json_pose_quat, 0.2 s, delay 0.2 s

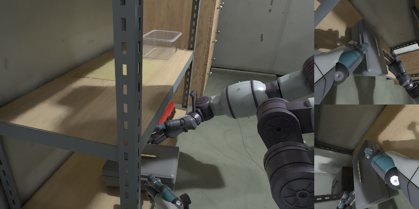R 487 -188 232, -7 100 -5, 85 4 -52, 37, tips 72 128 92, 37 177 119, 6 192 122. L 407 -37 206, -25 -96 -10, -88 18 45, 35, tips 72 -128 92, 38 -177 119, 6 -190 126. Camera 359 517 757, 22 -86 -45, -96 -27 4
{"right": {"position": [0.487, -0.188, 0.232], "rotation": [0.614, -0.617, -0.376, -0.317], "gripper": 0.037, "thumb": [0.072, 0.128, 0.092], "index": [0.037, 0.177, 0.119], "middle": [0.006, 0.192, 0.122]}, "left": {"position": [0.407, -0.037, 0.206], "rotation": [0.610, 0.578, -0.465, 0.278], "gripper": 0.035, "thumb": [0.072, -0.128, 0.092], "index": [0.038, -0.177, 0.119], "middle": [0.006, -0.190, 0.126]}}

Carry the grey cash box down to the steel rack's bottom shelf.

{"right": {"position": [0.527, -0.188, 0.229], "rotation": [0.650, -0.571, -0.406, -0.293], "gripper": 0.022, "thumb": [0.072, 0.128, 0.091], "index": [0.035, 0.171, 0.127], "middle": [0.012, 0.155, 0.152]}, "left": {"position": [0.454, -0.078, 0.204], "rotation": [0.620, 0.540, -0.501, 0.271], "gripper": 0.021, "thumb": [0.073, -0.128, 0.091], "index": [0.052, -0.167, 0.128]}}
